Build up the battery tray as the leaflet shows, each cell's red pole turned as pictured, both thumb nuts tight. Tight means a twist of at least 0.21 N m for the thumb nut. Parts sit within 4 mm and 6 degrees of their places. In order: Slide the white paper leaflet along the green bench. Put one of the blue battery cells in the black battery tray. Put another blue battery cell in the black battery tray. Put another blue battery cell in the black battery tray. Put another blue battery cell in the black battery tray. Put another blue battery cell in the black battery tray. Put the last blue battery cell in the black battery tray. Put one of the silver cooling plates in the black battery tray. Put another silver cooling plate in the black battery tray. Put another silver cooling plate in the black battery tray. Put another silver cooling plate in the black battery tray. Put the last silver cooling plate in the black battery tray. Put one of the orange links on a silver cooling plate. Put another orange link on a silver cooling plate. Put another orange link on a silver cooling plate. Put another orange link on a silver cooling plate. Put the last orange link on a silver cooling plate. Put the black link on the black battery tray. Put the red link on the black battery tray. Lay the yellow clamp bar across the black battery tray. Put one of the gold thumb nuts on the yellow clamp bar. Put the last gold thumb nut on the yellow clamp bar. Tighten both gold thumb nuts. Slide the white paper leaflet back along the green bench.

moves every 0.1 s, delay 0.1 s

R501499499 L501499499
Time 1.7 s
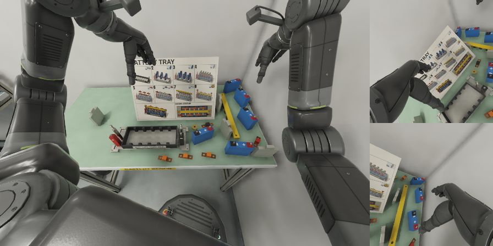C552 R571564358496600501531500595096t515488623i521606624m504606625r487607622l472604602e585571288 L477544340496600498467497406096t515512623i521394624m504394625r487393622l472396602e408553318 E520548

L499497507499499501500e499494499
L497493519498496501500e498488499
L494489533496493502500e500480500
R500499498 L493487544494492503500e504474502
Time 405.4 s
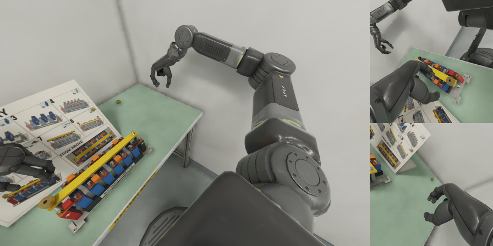C548 R484581380499600495402500520033t515523624i524571626m506571625r490540566l479539560e576541344 L414580273496600501411497455047t515484624i524423625m507422625r490460566l479461559e382543192 E458545

hold
hold
B503500505
B510502518
B519504536
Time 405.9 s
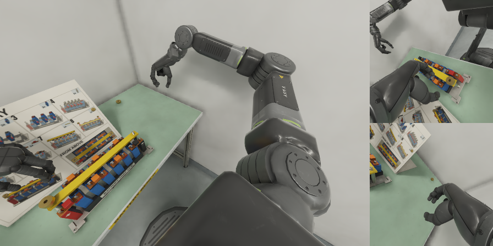C548 R484581380499600495402500520033t515523624i524571626m506571625r490540566l479539560e576541345 L414581273496600501411497455047t515484624i524423625m507422625r490460566l479461559e382543193 E458545

B528506551
B533506559
B533507559
B530506554
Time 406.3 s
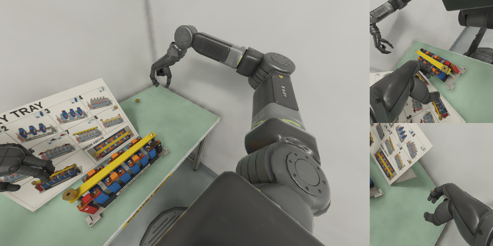C548 R484581380499600495402500520033t515523624i524571626m506571625r490540566l479539560e575541345 L414581273496600501411497455047t515484624i524423625m507422625r490460566l479461559e382543192 E458545

B524505543
B514503526
hold
hold
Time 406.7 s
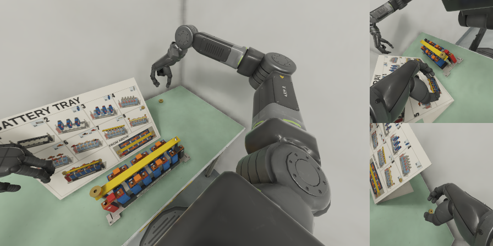C548 R485581379500600495402501520033t515523624i524571626m506571625r490540566l479539560e578541343 L415581272497600501411497455047t515484624i524423625m507422625r490460566l479461559e384542191 E458545

hold
hold
hold
hold
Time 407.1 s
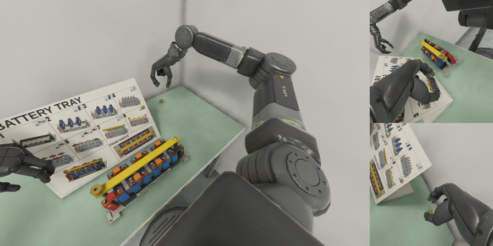C548 R484581380499600495402500520033t515523624i524571626m506571625r490540566l479539560e576541345 L414580273496600501411497455047t515484624i524423625m507422625r490460566l479461559e382543193 E458545

hold
hold
hold
hold
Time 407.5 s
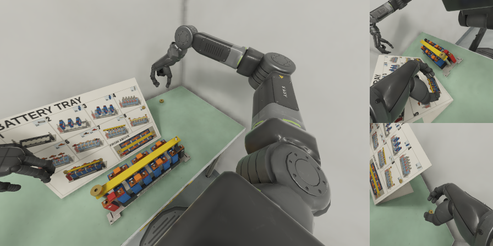C548 R484581380499600495402500520033t515523624i524571626m506571625r490540566l479539560e576541344 L414581273496600501411497455047t515484624i524423625m507422625r490460566l479461559e382543192 E458545

R496507510500502500500t500498500i500502500m500502500 L514500498
R492516522500503500500t500492500i500508500m500507500 L530501498
R489524533500505500500m500507500 L545502498
R488528539500506500500 L552501499
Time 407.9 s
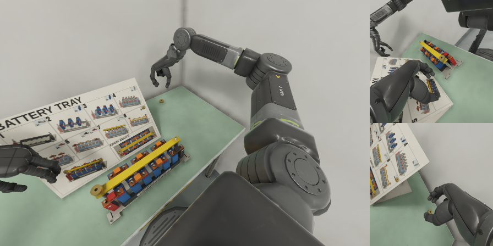C548 R482585384499600495403500522038t515521624i524573626m506573625r490540566l479539560e573542346 L420581272496600501411497455047t515484624i524423625m507422625r490460566l479461559e382543193 E458545

R488530539501506500500t500498500 L553501498e501492514
R489530537501506500500 L550501496e502490516
R490531534501506500500 L541500495
R492530530501505500500 L527500497
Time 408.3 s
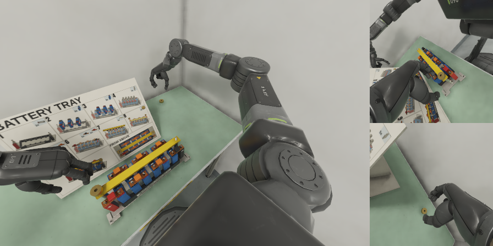C548 R477597400499600495405501531048t515515624i524578626m506578625r490540566l479539560e561547349 L441582272496600501411496455047t515484624i524423625m507422625r490460566l479461559e383540198 E458545

R494530524501504500500 L514501498500499499500
R495530518501503500500 L504502499
R497527509501502500500
R499523503e492509500
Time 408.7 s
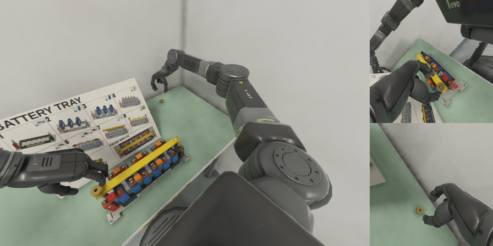C548 R474611411499600495407501536048t515515624i524578626m506578625r490540566l479539560e549553350 L449583271496600500411497454047t515484624i524423625m507422625r490460566l479461559e383539201 E458545

R501513500
R500504499
R500500499
L500500499
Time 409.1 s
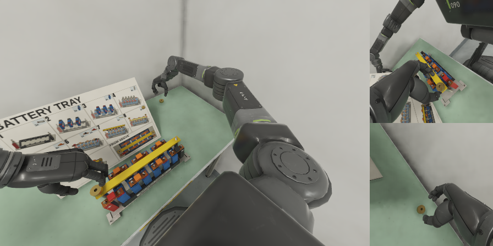C548 R474617413499600495407500537048t515515624i524578626m506578625r490540566l479539560e547556350 L449582271496600501411497454047t515484624i524423625m507422625r490460566l479461559e383539201 E458545

hold
hold
R500505498
R500512499
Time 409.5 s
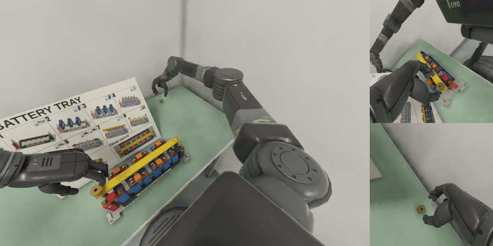C548 R474618413499600495407500537048t515515624i524578626m506578625r490540566l479539560e547556350 L449583271496600501411497454047t515484624i524423625m507422625r490460566l479461559e383539201 E458545

R500519499
R500521499
R500519498
R500515498t500504500i500497500m500497500
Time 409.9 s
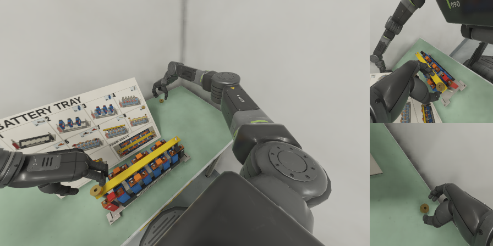C548 R474625413499600495407501537048t515515624i524578626m506578625r490540566l479539560e546560349 L449583271496600501411497454047t515484624i524423625m507422625r490460566l479461559e383539201 E458545

R500509498t500506500i500495500m500495500
R500504499i500495500m500495500
Rt500505500i500494500m500495500
Rt500504500i500494500m500495500
